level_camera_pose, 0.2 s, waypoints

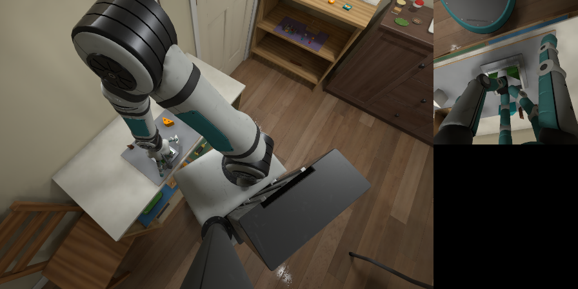R -257 802 261, -7 100 7, -95 -8 29, 13, tips 0 -13 145, 95 -31 143, 7 10 146, -11 13 146, -89 -29 145. Camera 895, 0 93 36, 100 0 0
R436701315493600507405492529013t500500500i500500500m500500500r500500500l500500500

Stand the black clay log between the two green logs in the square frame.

R436704315493599507405491529000t499505497i505498496m496498498r508492494
